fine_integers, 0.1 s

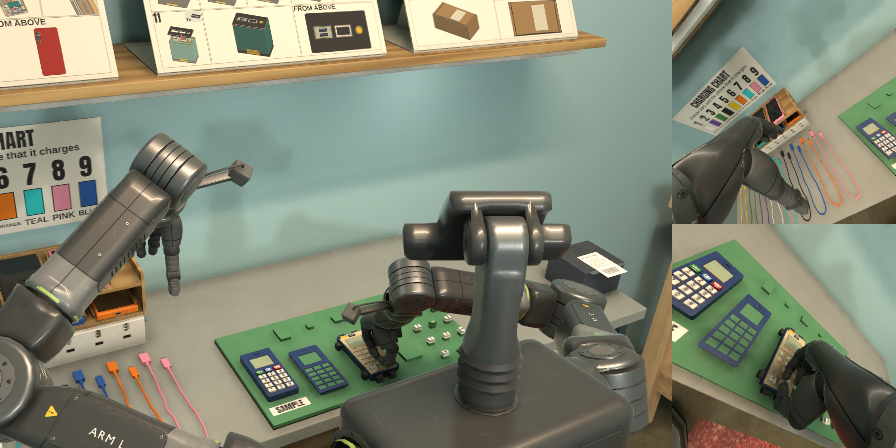R 441 -163 35, -16 -10 -98, 99 -7 -16, 0, tips 18 36 106, 19 57 107, 7 44 67, -10 41 60, -21 41 55. L 480 216 303, 0 0 -100, -100 0 0, 96, tips 15 12 123, 21 -106 124, 4 -106 125, -13 -107 122, -28 -104 102. Base. Camera -423 478 864, 76 -46 -46, -49 -87 6
44099,-16257,3476,-22482,-21191,2962,0,1801,3629,10577,1860,5652,10714,670,4410,6713,-992,4134,6010,-2109,4074,5457,47999,21638,30334,-22215,22207,2,9600,1503,1197,12309,2111,-10566,12424,398,-10619,12530,-1255,-10691,12154,-2814,-10437,10222,0,0,0

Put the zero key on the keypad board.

44014,-16189,2988,-22143,-21440,2742,0,1806,3793,10491,1856,5478,10620,668,4411,6704,-1005,4161,5986,-2143,4042,5488,47978,21619,30346,-22209,22204,17,9600,1503,1197,12309,2111,-10564,12424,398,-10617,12530,-1256,-10692,12153,-2813,-10435,10223,-8,-11,-4
